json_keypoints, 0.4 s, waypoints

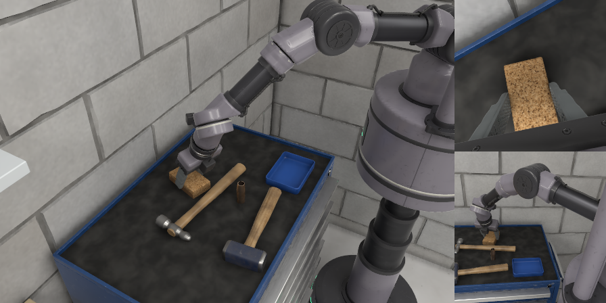R 540 404 988, 40 -13 -91, -30 -95 0, 61. Camera 45 1058 1718, 39 -68 -62, -87 -50 0
{"arm": {"points": [492.2, 419.8, 1097.2, 551.9, 443.0, 988.0, 527.7, 365.9, 988.3]}}

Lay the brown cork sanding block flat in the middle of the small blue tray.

{"arm": {"points": [492.4, 420.0, 1130.9, 550.6, 438.5, 1021.7, 529.4, 370.8, 1021.9]}}
